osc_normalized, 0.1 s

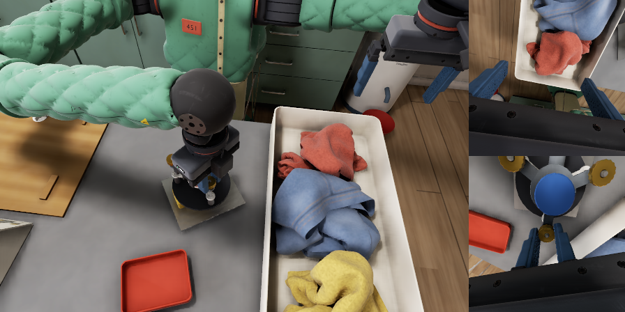R 727 109 983, 0 0 -100, -81 59 0, 22. L 593 414 1132, 0 0 -100, 0 -100 0, 110. Base. Camera 1002 172 1470, -57 -4 -82, -11 99 3

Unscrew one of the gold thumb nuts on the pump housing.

[0.000, 0.000, 0.000, 0.000, 0.000, 0.000, 0.40, 0.000, 0.002, -0.001, 0.000, 0.000, 0.000, -1.00, 0.000, 0.000, 0.000]
